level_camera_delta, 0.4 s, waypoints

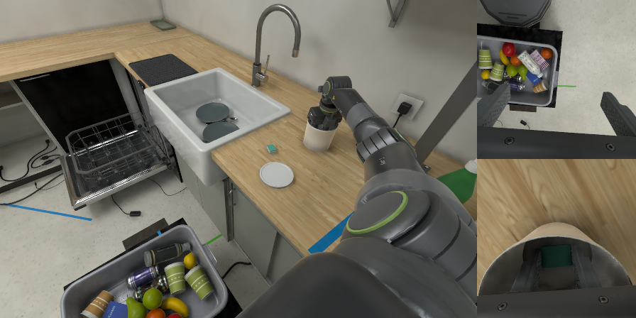R 305 538 691, -2 99 14, 99 0 17, 35. L -410 316 -69, 0 100 0, -80 0 -60, 110. Camera 575, 0 70 72, 100 0 0

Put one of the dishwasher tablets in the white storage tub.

R500500500499499500513 L500500500500500500500
